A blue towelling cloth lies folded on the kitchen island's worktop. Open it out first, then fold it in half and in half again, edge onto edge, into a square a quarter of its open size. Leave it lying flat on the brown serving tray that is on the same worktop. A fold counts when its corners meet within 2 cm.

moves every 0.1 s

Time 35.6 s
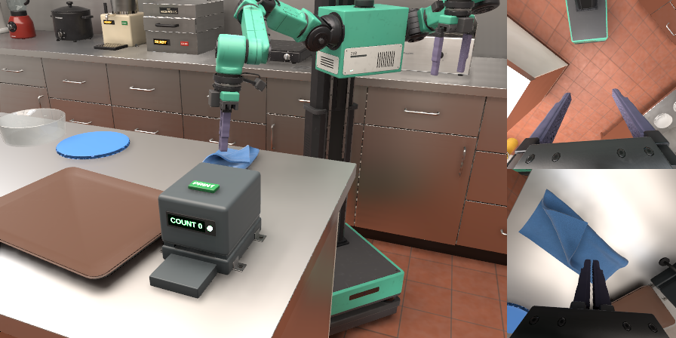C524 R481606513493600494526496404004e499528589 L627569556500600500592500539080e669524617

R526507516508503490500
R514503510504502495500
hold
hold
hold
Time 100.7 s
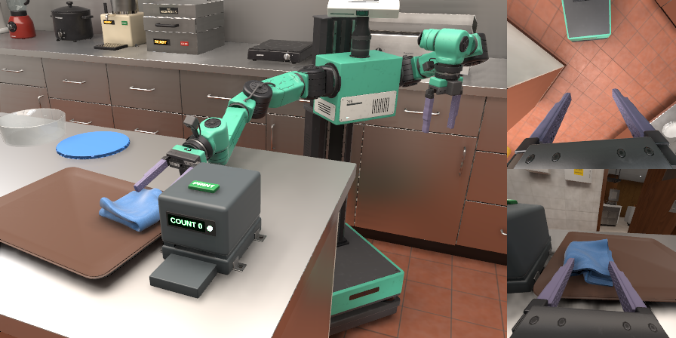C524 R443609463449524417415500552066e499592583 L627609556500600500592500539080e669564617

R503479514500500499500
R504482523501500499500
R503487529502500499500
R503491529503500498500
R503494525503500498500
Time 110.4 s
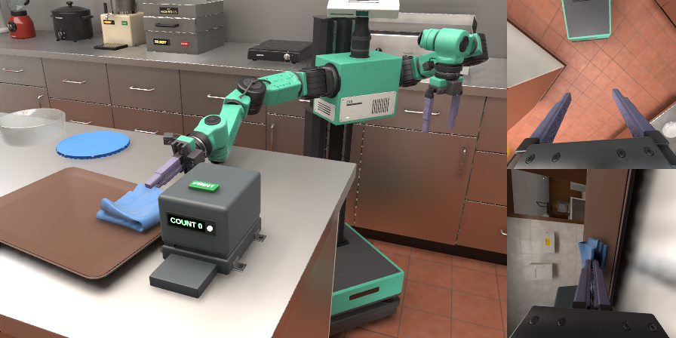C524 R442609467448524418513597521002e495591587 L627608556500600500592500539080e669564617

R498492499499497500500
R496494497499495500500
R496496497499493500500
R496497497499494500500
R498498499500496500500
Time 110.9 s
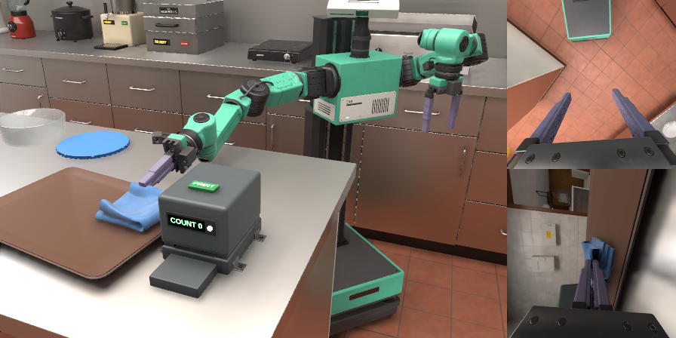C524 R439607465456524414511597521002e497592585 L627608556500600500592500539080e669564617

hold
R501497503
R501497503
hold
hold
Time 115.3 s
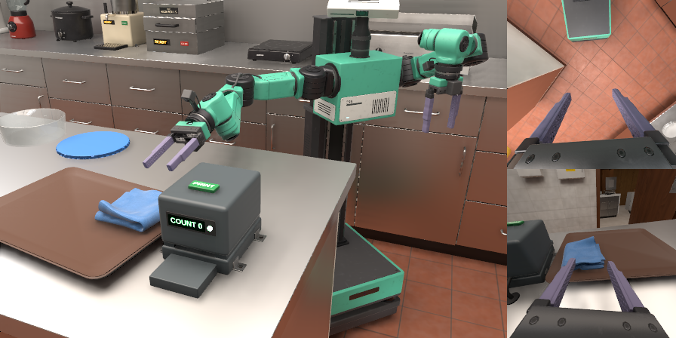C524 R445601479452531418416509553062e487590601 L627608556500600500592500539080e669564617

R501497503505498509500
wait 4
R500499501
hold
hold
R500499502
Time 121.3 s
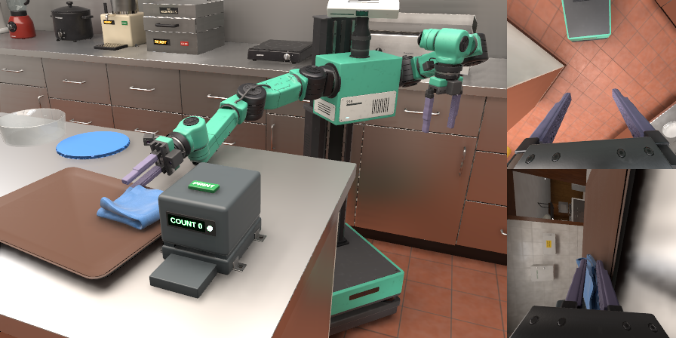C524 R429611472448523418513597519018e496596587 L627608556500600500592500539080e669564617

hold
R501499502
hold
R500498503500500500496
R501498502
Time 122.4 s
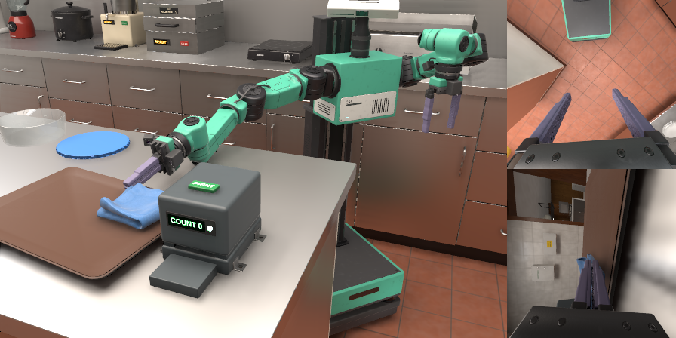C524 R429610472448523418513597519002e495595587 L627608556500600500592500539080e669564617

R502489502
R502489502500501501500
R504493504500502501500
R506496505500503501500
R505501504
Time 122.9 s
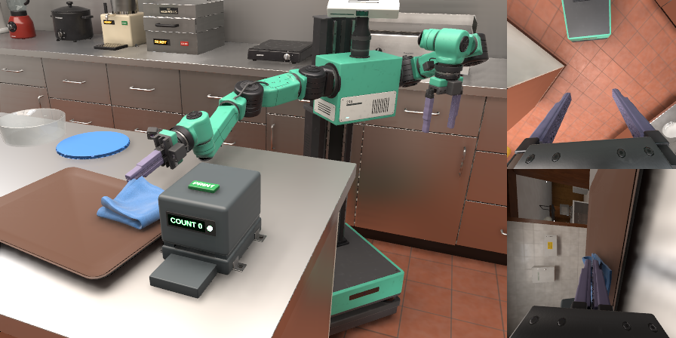C524 R430607473446523419512597519002e494594589 L627608556500600500592500539080e669564617

R502505502
R501507502
R501507502500500500500
R501504502
hold
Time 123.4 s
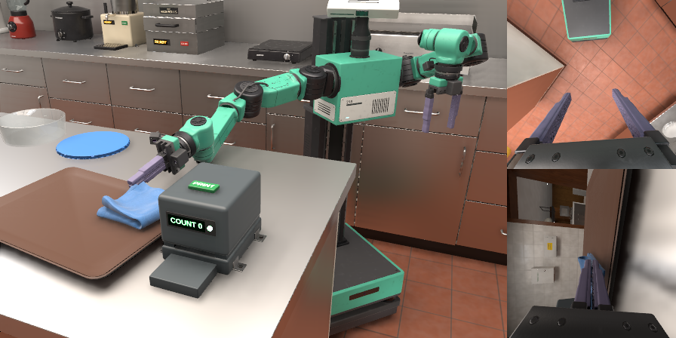C524 R431610473445522420512597519002e493595590 L627608556500600500592500539080e669564617

hold
R501497502500500500510
R500495502500500500508
hold
R501498502
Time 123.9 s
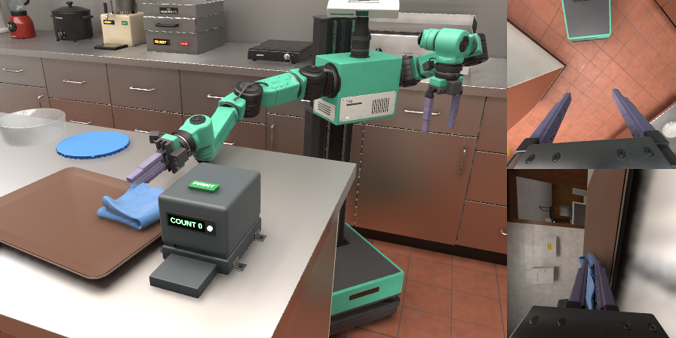C524 R431609473445523420512597519010e493594590 L627608556500600500592500539080e669564617

R503498508
R505497514500500500508
R509497516
R513498514
R516498507500499500500
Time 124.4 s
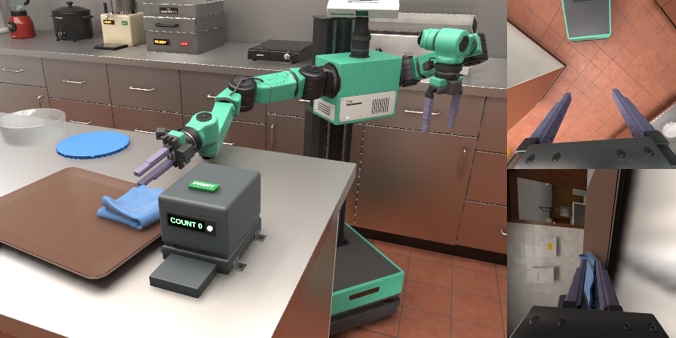C524 R435609479445522420512597519018e488592598 L627608556500600500592500539080e669564617

R519499500500498500500
R520500495500498500500
R519499492500498500500
R516499493
R511499496499499500500
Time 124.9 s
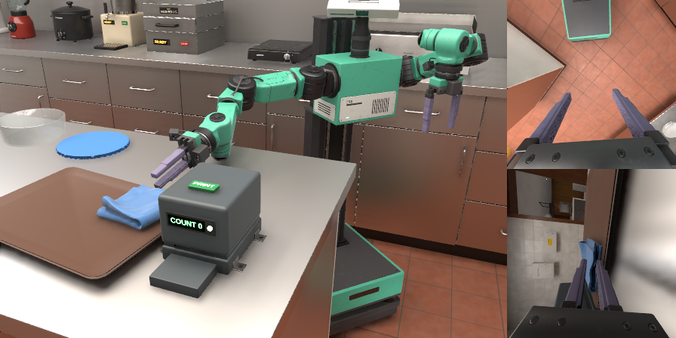C524 R444609476447523418512597519018e488592598 L627608556500600500592500539080e669564617

R506499498
R502498500500499500500
hold
R501498502500500500500
hold
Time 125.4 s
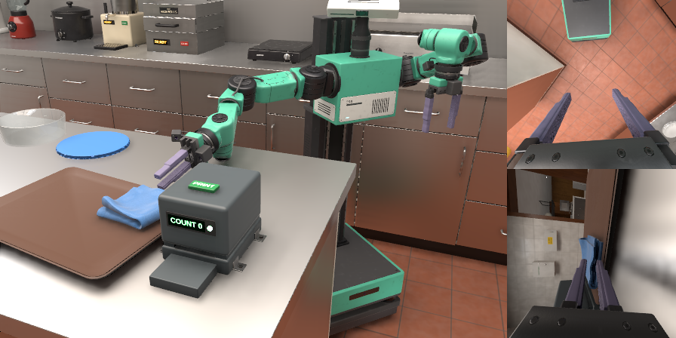C524 R446609475448522417512597519018e489592598 L627608556500600500592500539080e669564617

hold
R496500501
R492501501
R490501500500499500500
R490501500
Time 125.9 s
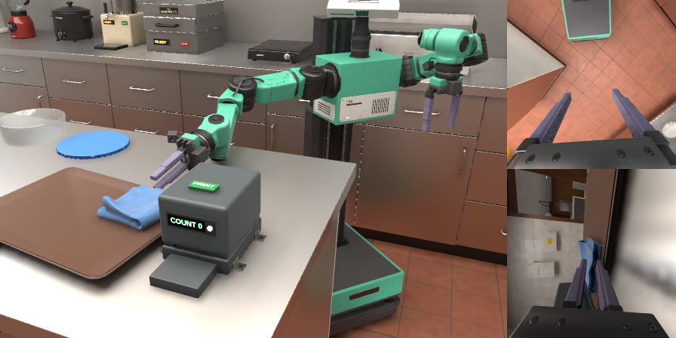C524 R443610475449522417512597519018e489592597 L627608556500600500592500539080e669564617

R492501498500499500500
R494500497
R496499496
R498498497
R500497499
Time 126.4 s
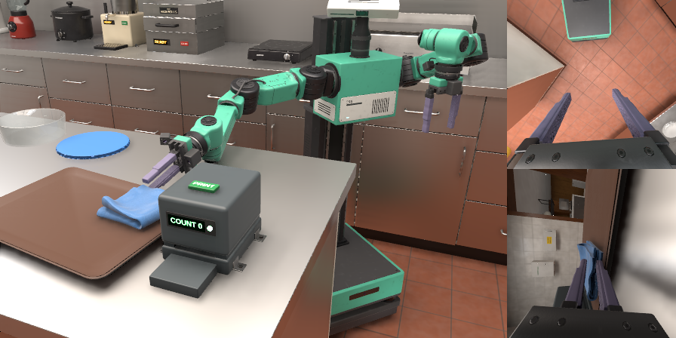C524 R440611473450523417512597520018e491593594 L627608556500600500592500539080e669564617

R500496500
hold
R500497501
hold
R501499501500500500492
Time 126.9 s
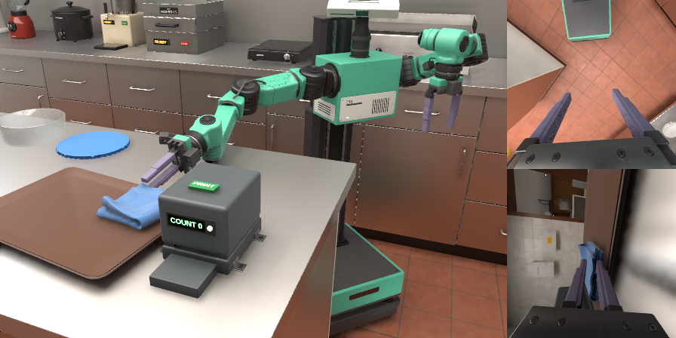C524 R439610472449523417512597519018e491593593 L627608556500600500592500539080e669564617

hold
R501498502500500500494
R501498502500500500496
R500498502500500500497
hold
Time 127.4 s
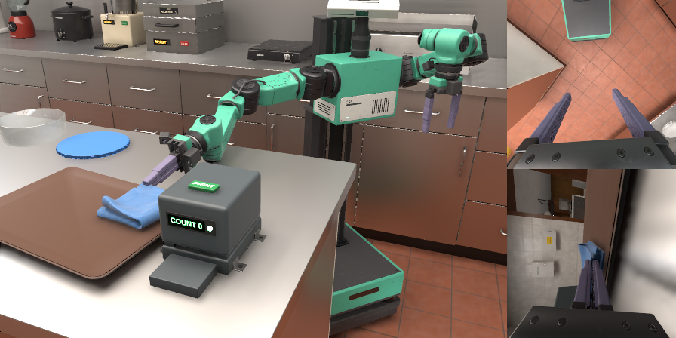C524 R439610472449523417512597520002e491593593 L627608556500600500592500539080e669564617

hold
hold
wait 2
R499499501499498500500
R497499501499497501500
R496498501499497501500
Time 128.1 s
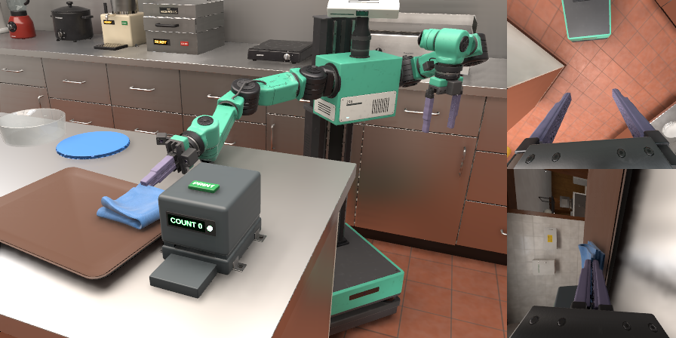C524 R438610472452522415511598519002e491594593 L627608556500600500592500539080e669564617

R496498500498496501500
R498496499498496501500
R498498499499497500500
R498500501
R500500502500499500500
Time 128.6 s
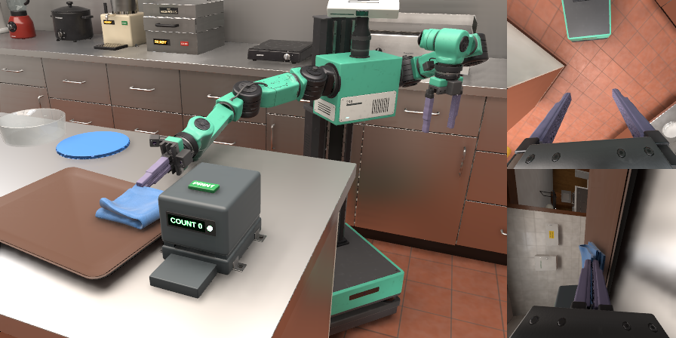C524 R436610471455520413509598518002e493595591 L627608556500600500592500539080e669564617

hold
hold
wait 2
R501498501500500500510
R501498502500500500509
hold
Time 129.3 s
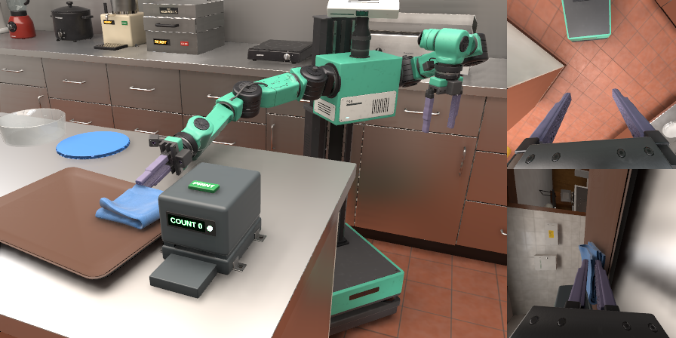C524 R436610471456521413509598518012e493595591 L627608556500600500592500539080e669564617

hold
R501498501
hold
R504496504
R507497511
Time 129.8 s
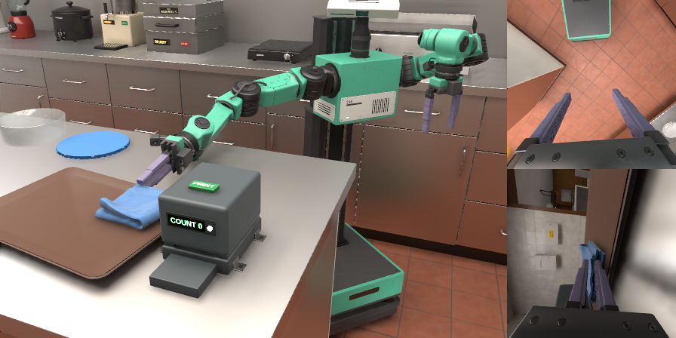C524 R437610472456520413509598518011e492594592 L627609556500600500592500539080e669564617

R509495518500501500500
R511490522e487492526 Le499501499
R512482522502501499500
R513473521504501498500
R514469520505501498540
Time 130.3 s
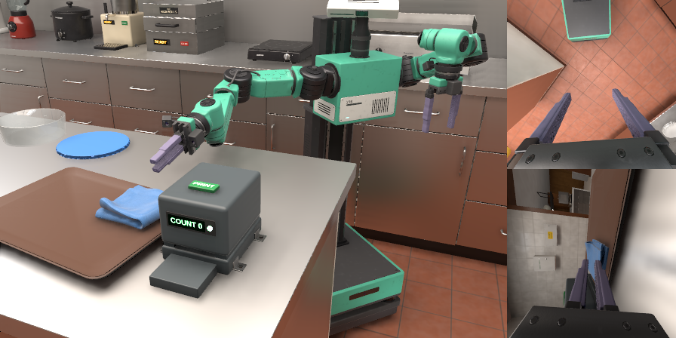C524 R443601483455524414511597522011e485588606 L627608556500600500592500539080e669564617

R514468519506501497540
R512472515506501497540
R509479511505501497540
R505487507504501498536
R502494504
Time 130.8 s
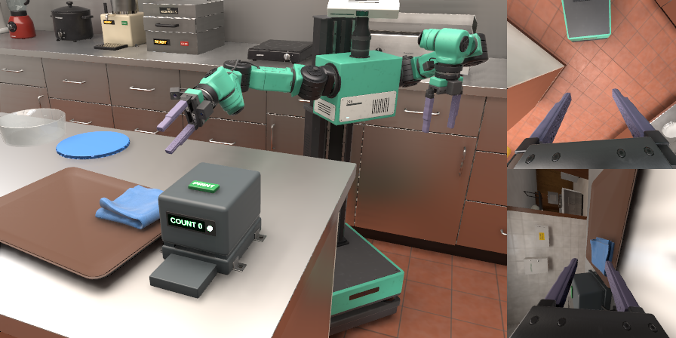C524 R448590489454534418516594530069e484582612 L627608556500600500592500539080e669564617

hold
hold
hold
hold
hold
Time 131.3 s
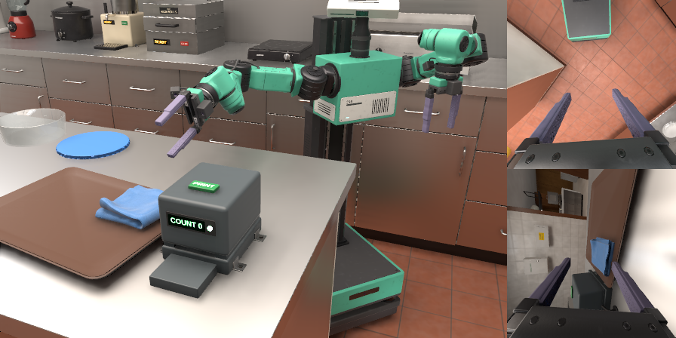C524 R448590489454534418516594530080e484582612 L627608556500600500592500539080e669564617

hold
hold
hold
hold
hold
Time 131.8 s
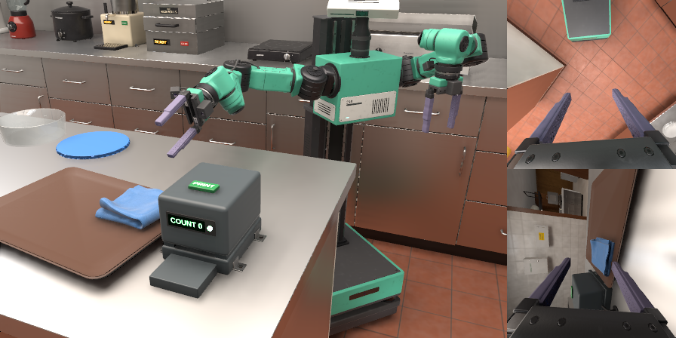C524 R448590489454534418516594530080e484582612 L627608556500600500592500539080e669564617

done
